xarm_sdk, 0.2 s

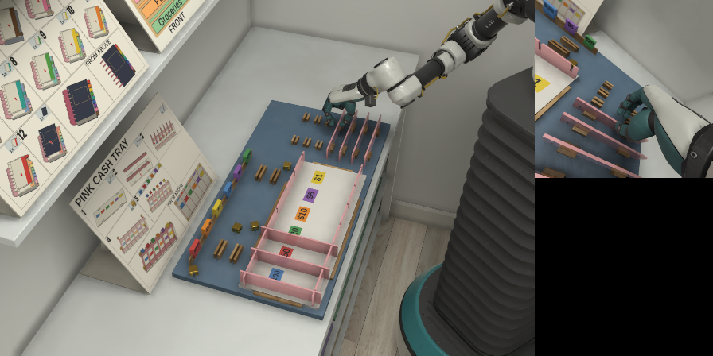R 342 -449 81, 7 -8 -99, 63 -77 10, 13, tips 15 33 124, 24 60 125, 6 61 125, -10 40 66, -21 39 60. Base. Camera 1239 682 1261, -36 -62 -70, -85 52 -2
arm.set_servo_cartesian([341.9, -449.3, 81.5, 174.1, -0.1, 39.0])
arm.set_gripper_position(114)
arm.move_thumb(14.5, 32.6, 124.2)
arm.move_index(23.8, 60.4, 125.2)
arm.move_middle(6.4, 60.5, 125.1)
arm.move_ring(-10.0, 40.3, 66.0)
arm.move_little(-21.1, 38.9, 59.8)
base.move(0.0, 0.0, 0.0)

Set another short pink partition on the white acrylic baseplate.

arm.set_servo_cartesian([341.2, -449.4, 77.4, 174.1, 0.0, 38.6])
arm.set_gripper_position(113)
arm.move_index(23.8, 60.6, 125.3)
arm.move_middle(6.3, 60.6, 125.1)
arm.move_ring(-10.1, 40.1, 65.3)
arm.move_little(-20.7, 38.9, 59.9)
base.move(-0.1, -0.1, 0.0)
